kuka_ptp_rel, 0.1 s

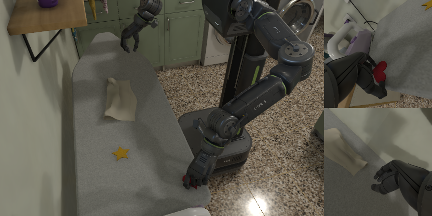R joints 108 9 -109 99 -112 72 -83, 520 60 999, 0 0 -100, 100 0 0, 14, tips 12 26 105, 18 52 105, 4 53 105, -11 53 102, -23 54 92. L joints 23 88 -41 75 71 -39 35, 452 657 879, 0 -1 -100, -81 -59 1, 30, tips 12 -10 91, 13 -69 92, 5 -37 58, -8 -35 51, -18 -33 47. Torso joints 709. Camera 656 1025 1563, -20 -70 -69, -96 28 -1

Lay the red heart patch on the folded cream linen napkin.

R: PTP_REL {A1 0.03, A2 0.06, A3 0.00, A4 0.11, A5 -0.02, A6 0.01, A7 0.05}
R: GRIP(14.2)
L: PTP_REL {A1 0.05, A2 0.76, A3 0.09, A4 0.84, A5 0.20, A6 -0.36, A7 0.40}
L: GRIP(15.0)
